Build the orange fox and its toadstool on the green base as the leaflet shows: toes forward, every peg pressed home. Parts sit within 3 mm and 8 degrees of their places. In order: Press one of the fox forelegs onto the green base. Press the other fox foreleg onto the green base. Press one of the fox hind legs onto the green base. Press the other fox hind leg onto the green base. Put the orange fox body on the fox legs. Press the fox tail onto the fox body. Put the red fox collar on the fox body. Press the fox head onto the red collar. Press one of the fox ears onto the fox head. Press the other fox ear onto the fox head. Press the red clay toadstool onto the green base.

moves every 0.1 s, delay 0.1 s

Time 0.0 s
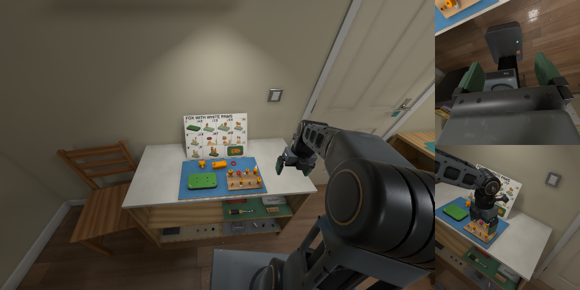C542 R573622343500600500600500493094e547542268

hold
B505500500
B519500500
B534500500
B544500500
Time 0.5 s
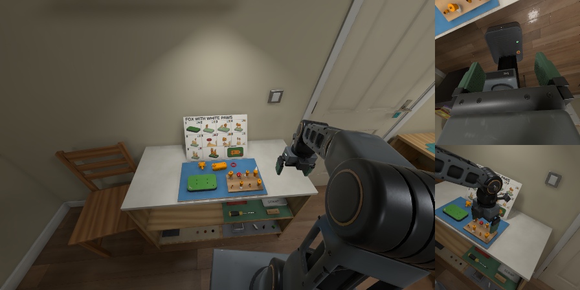C542 R573622343500600501600500493094e546542266

B544500500
B536500500
B521500500
hold
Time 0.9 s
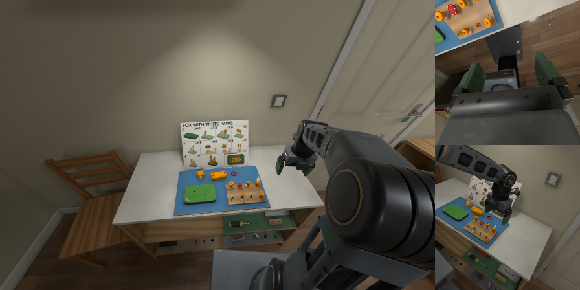C542 R573622343500600500600500493094e546542267

hold
hold
hold
R490509498500499500500
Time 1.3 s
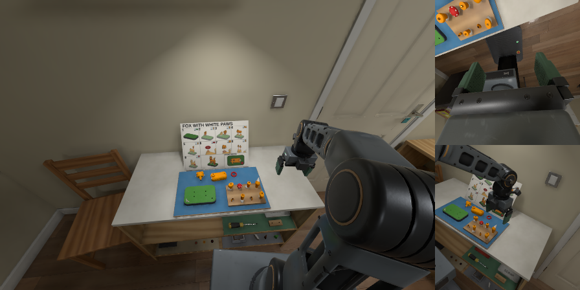C542 R573622343500600500600500493094e546542267

R479518496500498500500
R467527494500496500500
R459534493500495500500
R456537492500496500500
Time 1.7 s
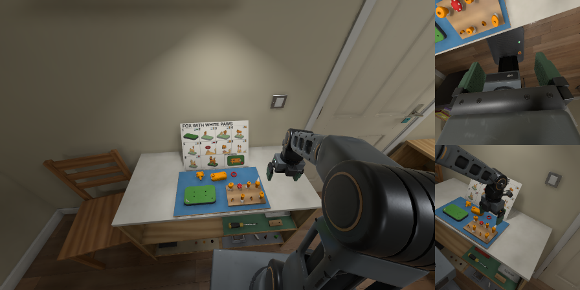C542 R559633341501600500600499498094e545542268

R456536492500496500500
R456535492500495501500
R458534491500495501500
R467528493500497501500
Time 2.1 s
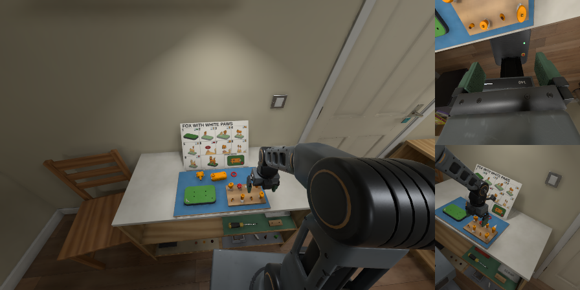C542 R543647338501600500600499504094e543543271

R477519495500498501500
R488510498
R496503499500499500500
R500500500
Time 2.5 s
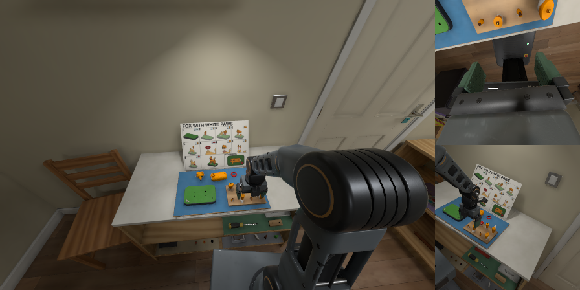C542 R534654336501600500600499507094e540544276

hold
hold
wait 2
R503505512500504500460
R506510525500508500460
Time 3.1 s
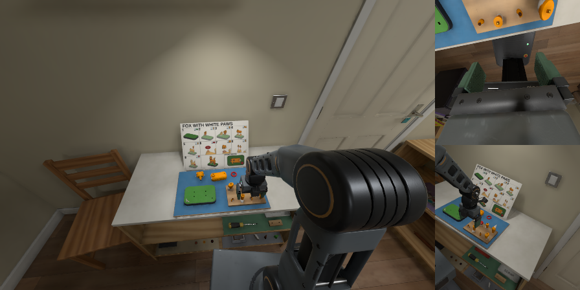C542 R534654336501600500600499507094e540544276

R509515539500512500460
R512518547500515500500
R513522549501515500460
R512524547501514500460
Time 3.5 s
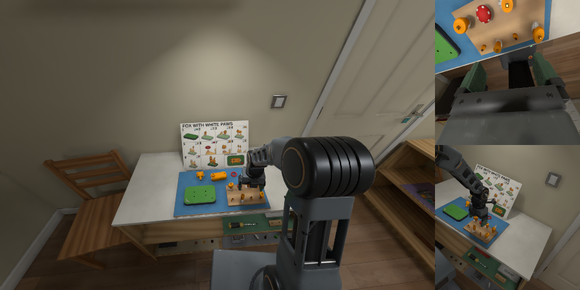C542 R538660351500600499600500491084e541550291

R508523535501510500460
R505519521501506500464
R502511509501503500500
hold
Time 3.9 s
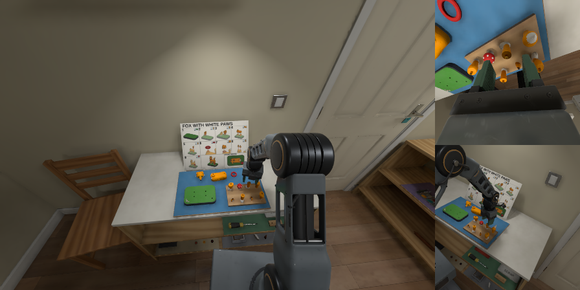C542 R542669366500600500597500475048e542559305

hold
hold
hold
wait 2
R500506500500496500500
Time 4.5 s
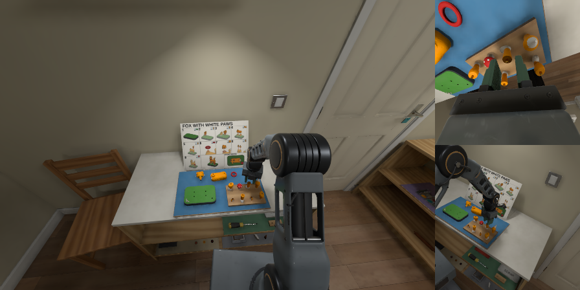C542 R542670367500600500597500474030e542560306

R499512499500492500500
R499515499500494500500
R500514499
R500512500500499500500
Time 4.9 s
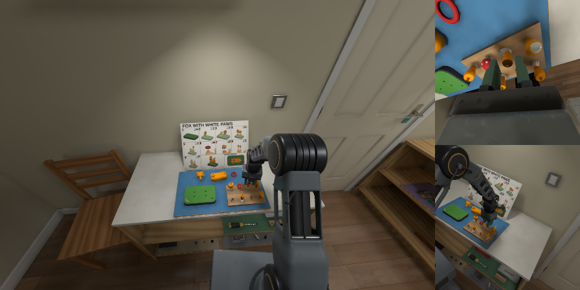C542 R542675367500600500598500482030e542563309

R500509500
R500505500
hold
hold
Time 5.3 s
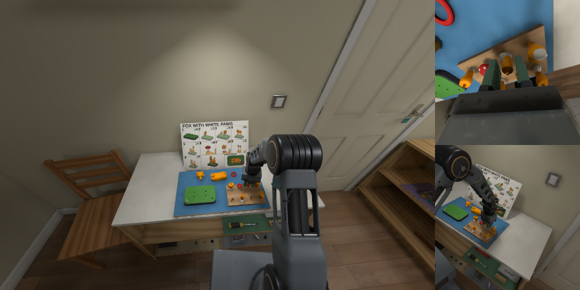C542 R542678367500600500598500482030e542564310

R500500500500500500471
hold
hold
hold
hold
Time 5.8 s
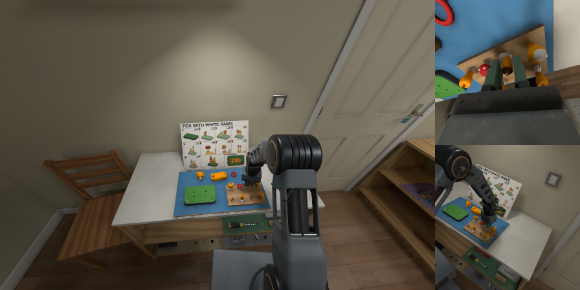C542 R542679367500600500598500482020e542564310

hold
hold
hold
R500486500
R500470500
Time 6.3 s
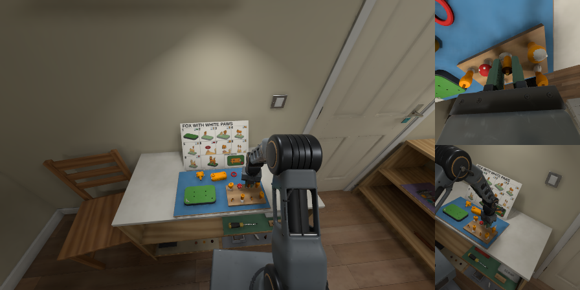C542 R542676367500600500598500482018e542563309

R499459500
R496457500
R480467498500498500500
R463479496500496500500
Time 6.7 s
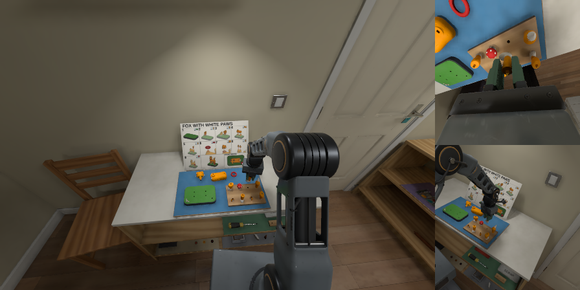C542 R538660367500600501599500484018e540555300

R449492495500495500500
R443501494499495500500
R440505493499494500500
R439506493500494501500
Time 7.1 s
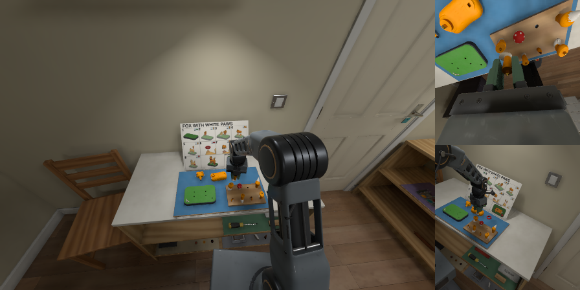C542 R515659364501600500600499492018e531555299

R440506494500494501500
R440507494500494501500
R440507493500494501500
R441508492500494501500
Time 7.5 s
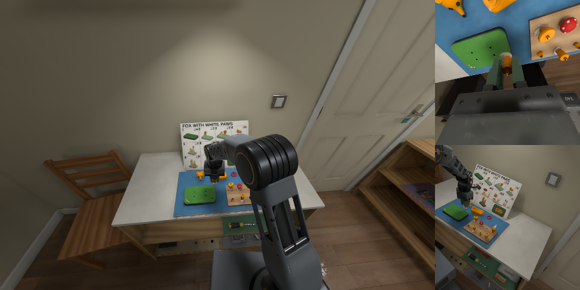C542 R489661361501600500600499500018e519559300

R444514493500495501500
R450520495500495501500
R466524497
R484524499
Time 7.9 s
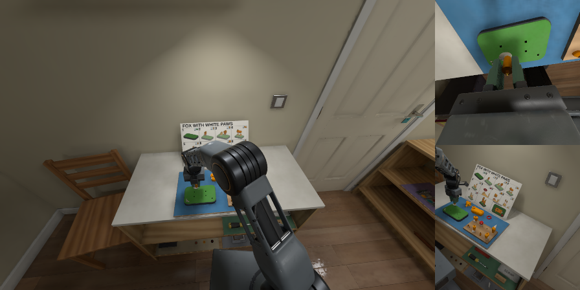C542 R469667359500600500600500507018e510565302

R496516501
R500506501500499500500
hold
hold
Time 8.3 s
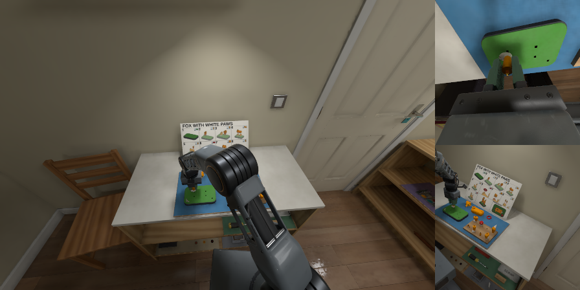C542 R467673359500600500600500508018e507570304

R500500500
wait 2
R500501500501500501500
R499502499502500501500
R499505499
R500508500
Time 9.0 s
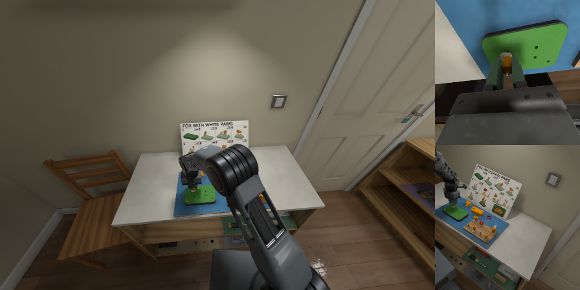C542 R467673359499600501600501508018e507569304

R500510501
R500508500
R500505500
hold
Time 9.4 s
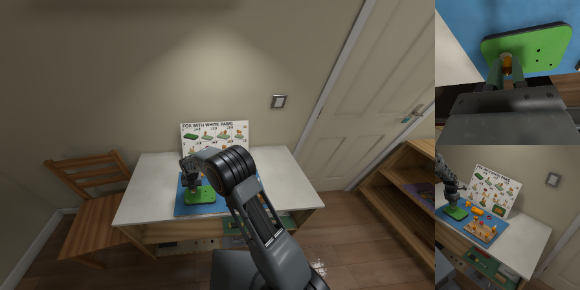C542 R467677359499600502600501508018e506571305

hold
R500503500500500500500
hold
hold
R500500500
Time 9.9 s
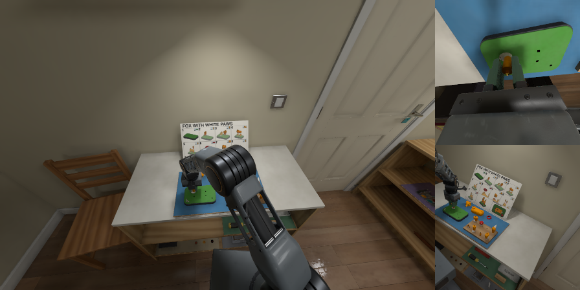C542 R467677359498600502600501508018e506571305

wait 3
R500500500500500500515
R500500500500500500512
hold
hold
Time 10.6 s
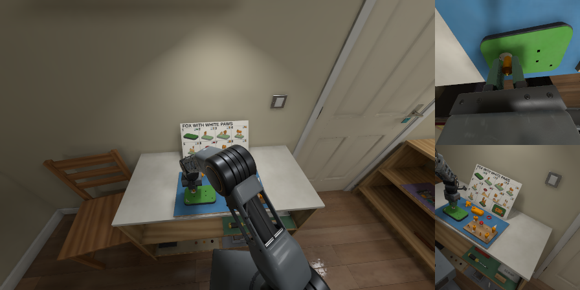C542 R467677359498600502600501508022e506571305

hold
hold
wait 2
R500487500
R503475499500498500500
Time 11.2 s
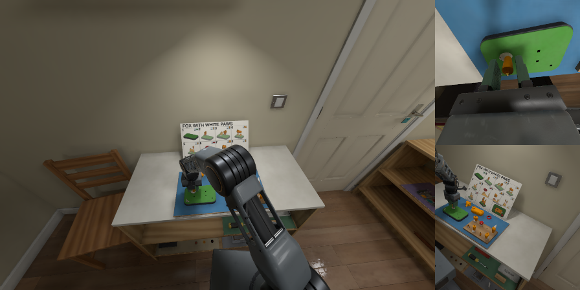C542 R467676359499600501600501508030e506570304

R518471496500490499500
R534477494500480499503
R549485493499470500500
R559494491499464500500
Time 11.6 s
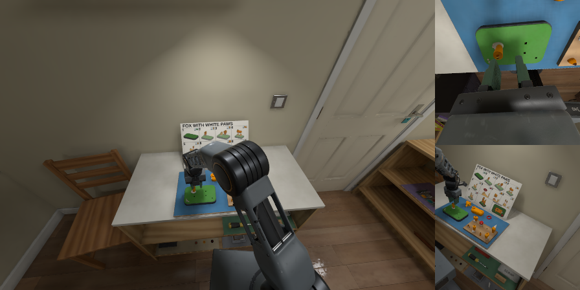C542 R474666357499600502597501523030e512563300

R564499491500461499500
R565500490500460499503
R565501489500460499496
R563503489500461499500
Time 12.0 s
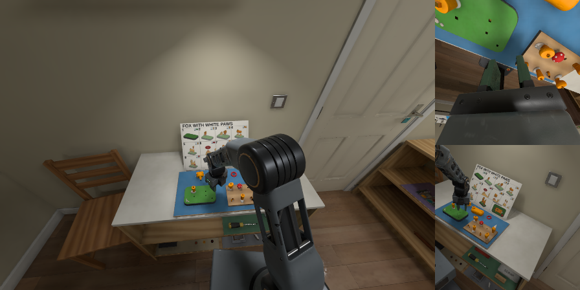C542 R504664352498600501564501577033e528553295

R561505490500463499500
R557508492500466499500
R541512494500475499500
R523514497500486499500
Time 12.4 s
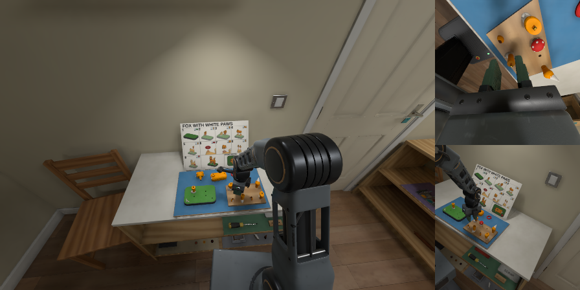C542 R526666348499600500522500598029e536552294

R509509499500494499500
R503503500
hold
hold
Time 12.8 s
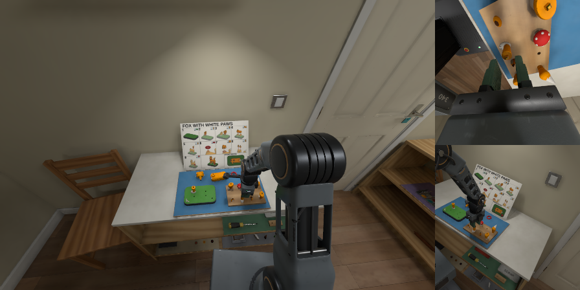C542 R532670347499600500509500600029e538553296

hold
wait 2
R500507500
R501513500
R501516500
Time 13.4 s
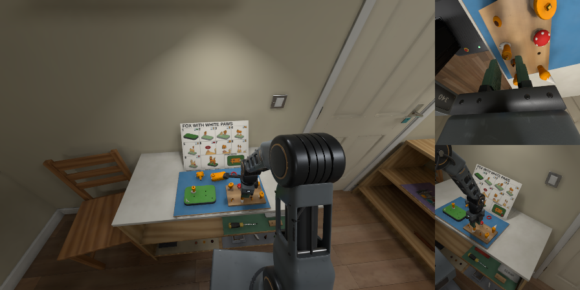C542 R532671347499600500509500600029e538553297

R500514500
R500512500
R500509500
R500505500
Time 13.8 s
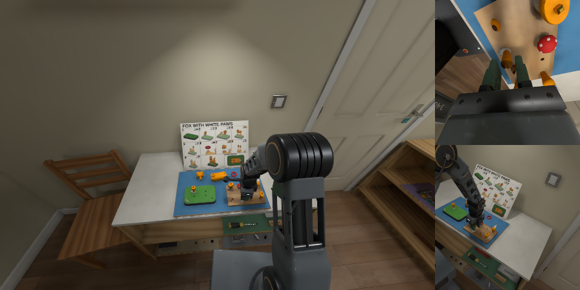C542 R533677347499600500509500600029e538556301

hold
hold
R500500500501500499471
hold
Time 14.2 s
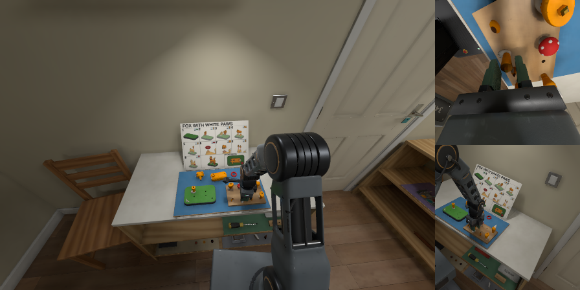C542 R533679347499600500509500600029e538557302

hold
hold
hold
hold
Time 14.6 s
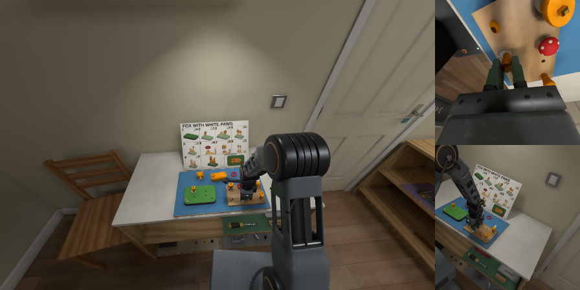C542 R532679347500600501509499600018e537557302

hold
hold
R500486500
R498471500500502500500
R486465500500509500500
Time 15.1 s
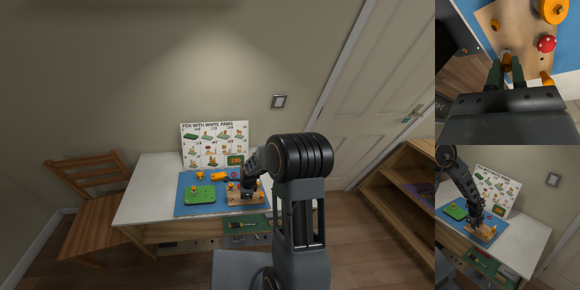C542 R532675347500600501509499600018e538555300

R472468501500517500500
R456479502499527500500
R445490501499534501500
R439496502500537501500
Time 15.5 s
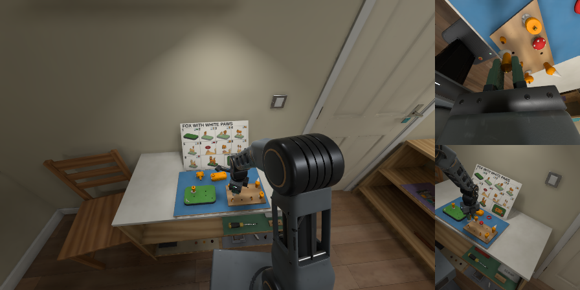C542 R515663348501600500546499589018e531551292

R438497502500538500500
R438498502500538500500
R438499502500538501500
R438501502500539501500
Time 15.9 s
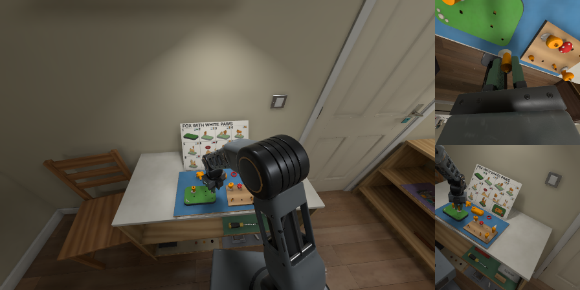C542 R488662349501600500586499550018e520555294

R442503502500536501500
R455511502500528501500
R471519502500519501500
R486525502500510500500
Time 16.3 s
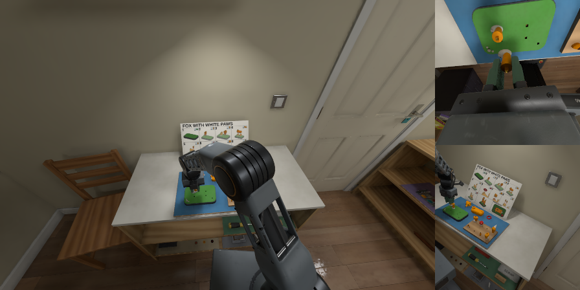C542 R469666350501600500599499510018e509562298

R495525501
R500516500
R501505500
hold
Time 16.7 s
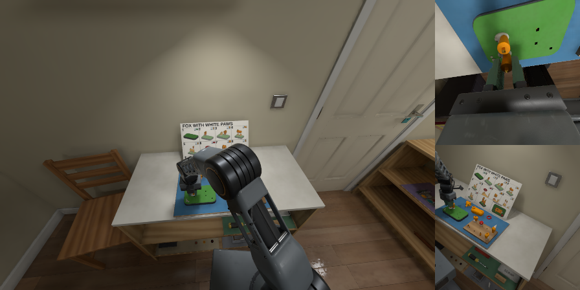C542 R468673351501600500600499507018e507566300

hold
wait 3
R500502499501500501500
R500503499502500502500
R500506499501500502500
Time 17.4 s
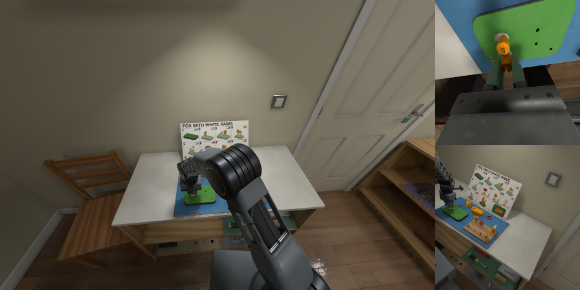C542 R468673350500600501600500507018e507566300

R500508500
R500509500
R500509500
hold
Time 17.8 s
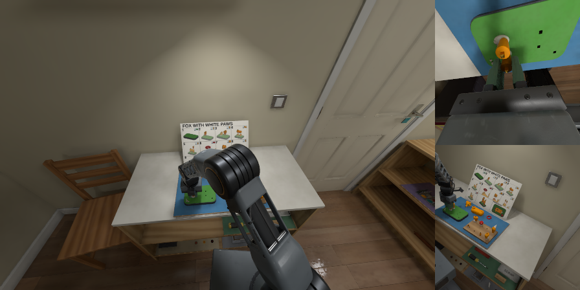C542 R468677350499600501600501507018e506567301

R501504499
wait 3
R500500500500500500500
hold
hold
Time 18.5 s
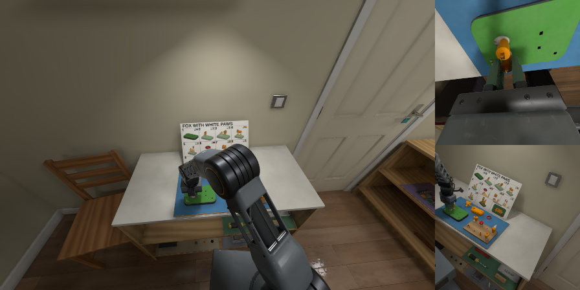C542 R468677350498600502600501507018e506567301

hold
R500500500500500500514
R500500500500500500512
hold
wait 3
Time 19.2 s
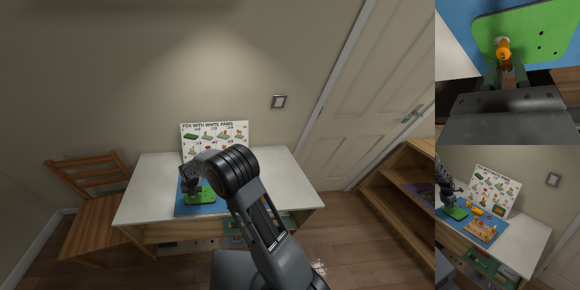C542 R468677350498600501600501507030e506567301

hold
hold
R501488500
R503477500500499499500
R515472503500496499500
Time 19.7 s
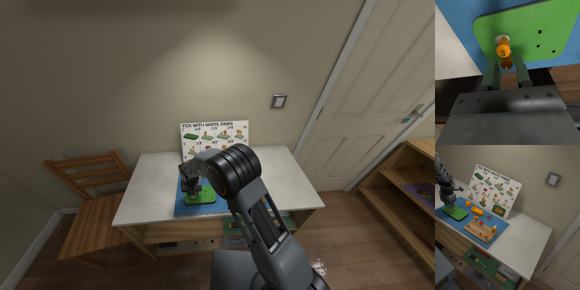C542 R468673350498600502600501508030e507566300

R529475508500493500512
R544484513499489500500
R553493515499486499500
R558498517500485499500
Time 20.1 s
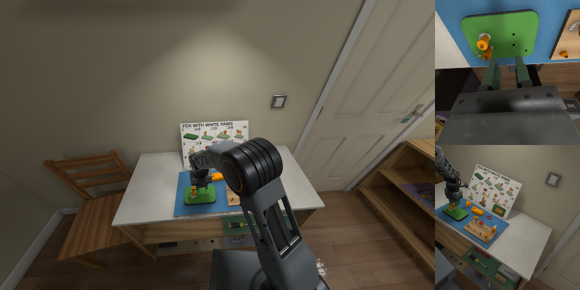C542 R482665354499600501598501521030e515559298

R558500518500486499500
R558502518500486499500
R554505516500486499500
R542510512500489499500
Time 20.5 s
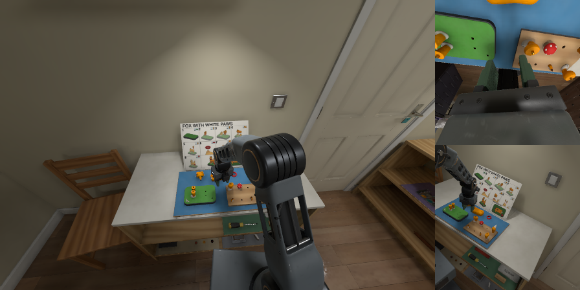C542 R510665362499600501590500543042e528558301

R527514507500493499500
R512510504
hold
R500500500
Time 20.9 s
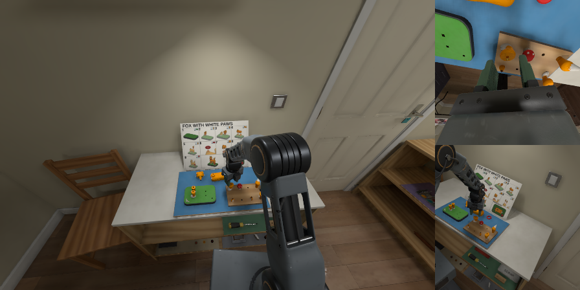C542 R517669364500600501587500549042e531559304

hold
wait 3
R500506500
R500513500
R500516501
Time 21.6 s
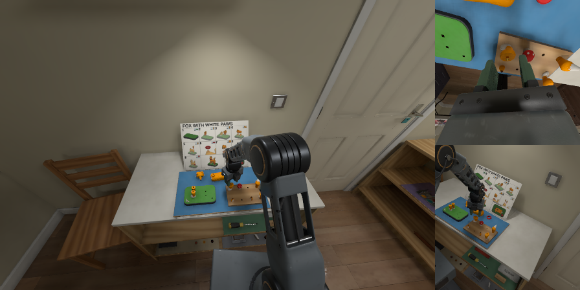C542 R517671364500600501587500549042e531561306

R500514501
R500511500
R500509500
R500505500
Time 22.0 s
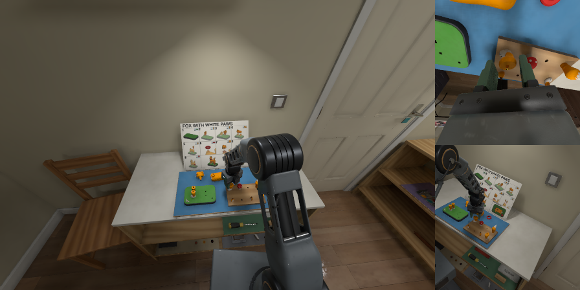C542 R517676364500600500587500549042e530563309

hold
hold
R500500500500500500460
R500500500500500500460
R500500500500500500460
